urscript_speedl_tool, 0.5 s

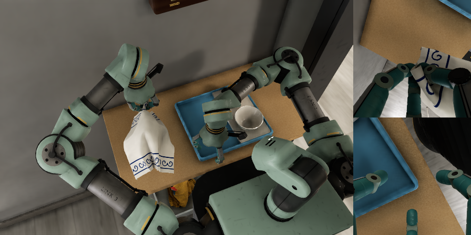R 80 908 455, 0 100 0, -64 0 -77, 76, tips 0 -46 147, 40 23 147, -40 23 147. L -149 739 530, -6 99 15, 98 9 -20, 2, tips 0 16 146, 5 2 148, -4 2 148. Base. Camera 1006, -4 84 54, 100 5 0

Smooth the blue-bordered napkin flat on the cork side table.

speedl(in_tool([0.000, 0.000, 0.000, 0.00, 0.00, 0.00]), a=5) # right
rq_move(119) # right
set_thumb([0.000, 0.000, 0.000]) # right
set_index([0.000, 0.000, 0.000]) # right
set_middle([0.000, 0.000, 0.000]) # right
speedl(in_tool([0.002, -0.069, 0.089, -0.01, 0.01, -0.14]), a=5) # left
rq_move(228) # left
set_thumb([0.000, 0.000, 0.000]) # left
set_index([0.000, 0.000, 0.000]) # left
set_middle([0.000, 0.000, 0.000]) # left
set_base([0.000, 0.000, 0.000])
